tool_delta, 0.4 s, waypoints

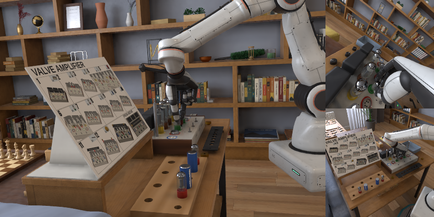R 41 283 1236, -2 100 3, 29 -2 96, 11, tips 20 49 175, 34 83 178, 8 79 177, -14 61 79, -32 60 72. Base. Camera 1178, -1 20 98, 100 6 0

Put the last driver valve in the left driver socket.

R500500499500500500502t500498500i500502500m500502500r500500500l500500500 B500500500
